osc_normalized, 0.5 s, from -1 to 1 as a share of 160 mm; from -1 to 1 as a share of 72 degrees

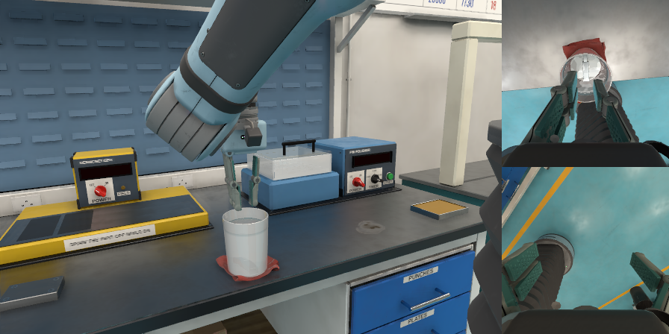R 521 -387 262, 0 0 -100, 0 -100 0, 120. L 376 474 151, 1 1 -100, 64 -77 0, 23. Camera -171 233 339, 90 37 -21, 37 -93 -4

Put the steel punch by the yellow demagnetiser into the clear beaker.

[0.000, 0.000, 0.000, 0.000, 0.000, 0.000, -1.00, -0.002, 0.001, 0.198, 0.000, 0.000, 0.000, 0.61]
